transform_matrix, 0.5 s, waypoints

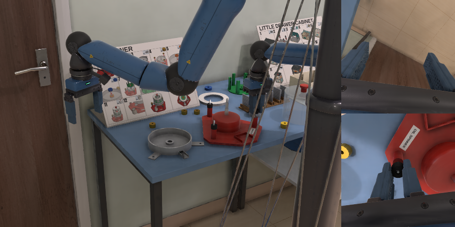R 209 -159 82, 0 0 -100, 45 89 0, 19. L 499 397 177, 0 0 -100, 0 100 0, 94. Base. Camera -515 1176 749, 59 -69 -42, -76 -65 -1
right matrix: -0.891 0.453 -0.003 0.209 0.453 0.891 0.005 -0.159 0.005 0.003 -1.000 0.082; gripper: 0.019
left matrix: -1.000 0.000 -0.001 0.499 0.000 1.000 0.000 0.397 0.001 0.000 -1.000 0.177; gripper: 0.094
base: 0.000 0.000 0.000

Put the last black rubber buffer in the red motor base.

right matrix: -0.888 0.461 0.000 0.209 0.461 0.888 0.004 -0.159 0.002 0.004 -1.000 0.064; gripper: 0.034
left matrix: -1.000 0.000 0.000 0.499 0.000 1.000 0.000 0.397 0.000 0.000 -1.000 0.178
base: 0.000 0.000 0.001
